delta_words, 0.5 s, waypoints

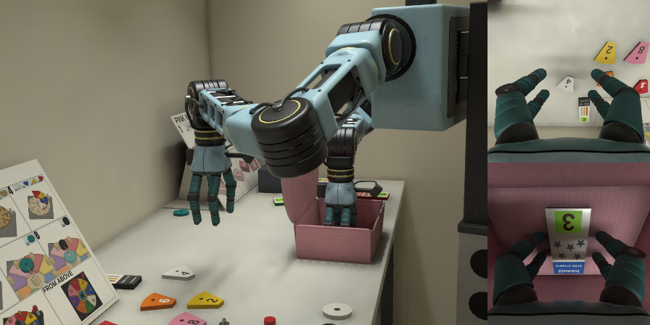R 204 446 1312, 0 100 0, -33 0 -95, 72, tips 19 -42 131, 19 46 131, -19 46 131, -19 -45 131. L -70 322 1126, 0 100 0, -31 0 -95, 63, tips 19 40 131, 19 -40 131, -19 -40 131, -19 40 131. Base. Camera 1263, -1 20 98, 100 4 0

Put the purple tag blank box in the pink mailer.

R right 3 up 66 away 10 tipaway 0 close 24t500506500i500488500m500488500r500511500 L right 0 tipaway 0 open 1t500500500i500500500m500500500 B500500500
